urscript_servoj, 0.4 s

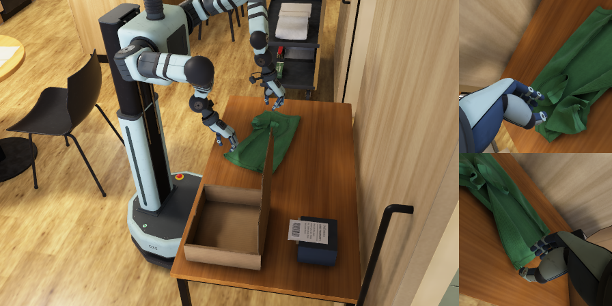R joints 105 16 44 137 69 51 31, 373 -141 856, 0 0 -100, 100 -2 0, 37, tips 13 14 105, 18 63 106, 3 64 105, -10 65 102. L joints 117 17 47 109 49 5 -3, 470 99 906, -30 0 -95, -95 1 30, 20, tips 9 -23 103, 22 -55 108, 1 -56 107, -11 -54 103. Torso joints 757. Base. Camera 883 -1267 1869, -31 70 -65, 93 38 -4
servoj([1.8341, 0.2874, 0.7712, 2.3997, 1.1995, 0.8981, 0.5400]) # right
rq_move(139) # right
set_thumb([0.013, 0.014, 0.105]) # right
set_index([0.018, 0.063, 0.106]) # right
set_middle([0.003, 0.064, 0.105]) # right
set_ring([-0.010, 0.065, 0.102]) # right
servoj([2.0451, 0.2989, 0.8287, 1.8968, 0.8601, 0.0880, -0.0599]) # left
rq_move(192) # left
set_thumb([0.009, -0.023, 0.103]) # left
set_index([0.022, -0.055, 0.108]) # left
set_middle([0.001, -0.056, 0.107]) # left
set_ring([-0.011, -0.054, 0.103]) # left
set_torso([0.757])
set_base([0.000, 0.000, 0.0000])

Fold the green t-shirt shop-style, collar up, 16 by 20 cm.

servoj([1.8250, 0.2437, 0.7765, 2.3705, 1.2000, 0.8813, 0.5612]) # right
rq_move(137) # right
set_index([0.018, 0.064, 0.106]) # right
set_middle([0.003, 0.064, 0.106]) # right
servoj([2.0530, 0.2888, 0.8217, 2.0264, 0.8750, 0.2680, 0.0547]) # left
rq_move(117) # left
set_thumb([0.012, -0.011, 0.103]) # left
set_index([0.019, -0.068, 0.106]) # left
set_middle([0.002, -0.067, 0.105]) # left
set_ring([-0.010, -0.066, 0.102]) # left
set_base([0.000, 0.000, -0.0001])
